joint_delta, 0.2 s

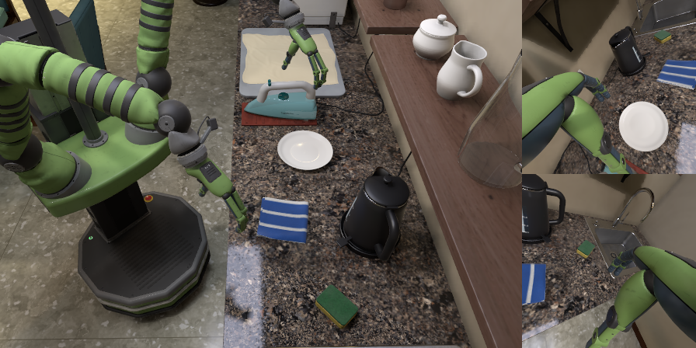R joints -46 32 -20 87 -34 43 46, 665 13 254, 0 0 -100, 100 0 0, 118, tips 15 -28 141, 23 110 144, 6 110 144. L joints 14 -9 -14 105 1 42 -35, 477 524 288, 0 0 -100, -100 0 0, 118, tips 15 27 141, 23 -110 144, 6 -110 144. Torso joints 480. Camera 1096 -303 991, -45 47 -76, 72 70 1

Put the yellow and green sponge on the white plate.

R500501500499501502500500 L498501502501498499500500
